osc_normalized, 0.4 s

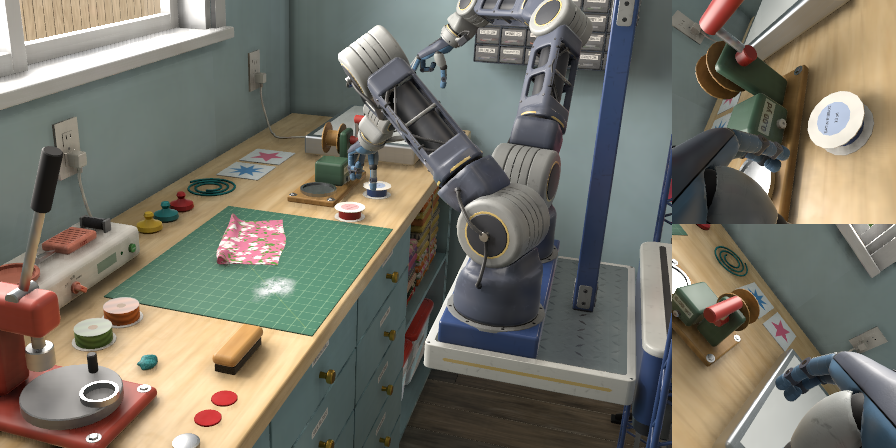R 503 -621 1127, 0 -1 -100, 100 1 0, 60, tips 13 3 104, 20 76 105, 6 75 106, -8 34 55. L 581 -344 943, 0 1 -100, -71 71 1, 74, tips 13 3 105, 20 -83 106, 5 -83 106, -8 -34 55. Camera 73 1347 1533, 30 -88 -37, -94 -33 1

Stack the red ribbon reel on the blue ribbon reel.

[0.001, 0.001, 0.000, 0.000, 0.000, 0.000, -0.49, 0.000, 0.000, 0.000, 0.000, 0.000, 0.000, 0.000, 0.000, 0.000, 0.000, 0.000, 0.000, 0.017, 0.173, 0.002, -0.011, 0.003, -0.255, -1.00, 0.000, 0.000, 0.000, 0.000, 0.000, 0.000, 0.000, 0.000, 0.000, 0.000, 0.000, 0.000]
